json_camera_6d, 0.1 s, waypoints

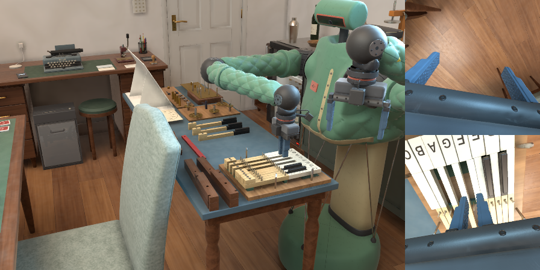R 292 63 1477, 2 92 39, 35 36 -86, 15. L 376 -14 1010, 2 92 39, 87 18 -46, 110. Camera 1557, -2 -92 -39
{"right": {"position": [0.292, 0.063, 1.477], "rotation": [0.937, -0.154, 0.315, 0.350, 0.363, -0.864], "gripper": 0.015}, "left": {"position": [0.376, -0.014, 1.010], "rotation": [0.494, -0.347, 0.798, 0.870, 0.180, -0.460], "gripper": 0.110}}

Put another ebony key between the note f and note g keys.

{"right": {"position": [0.260, 0.024, 1.558], "rotation": [0.937, -0.155, 0.313, 0.349, 0.364, -0.863], "gripper": 0.023}, "left": {"position": [0.376, -0.014, 1.011], "rotation": [0.494, -0.350, 0.796, 0.869, 0.174, -0.463], "gripper": 0.110}}
